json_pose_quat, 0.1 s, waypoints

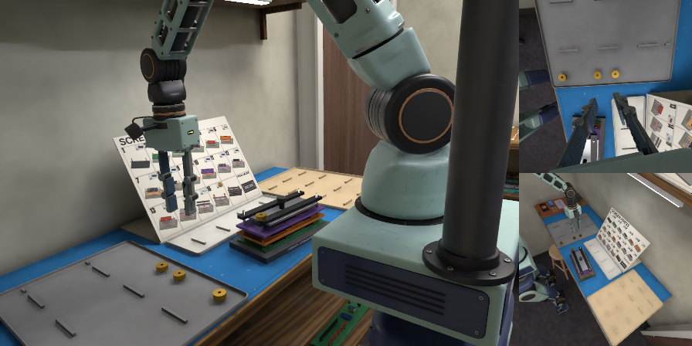R 466 83 157, 0 0 -100, 99 17 0, 38. Base. Camera -140 562 430, 60 -75 -28, -79 -62 -5
{"arm": {"position": [0.466, 0.083, 0.157], "rotation": [0.001, -0.643, -0.766, 0.002], "gripper": 0.038}, "base": [0.000, 0.000, 0.000]}

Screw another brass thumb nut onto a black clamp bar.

{"arm": {"position": [0.491, 0.115, 0.127], "rotation": [0.000, -0.353, -0.936, 0.002]}}
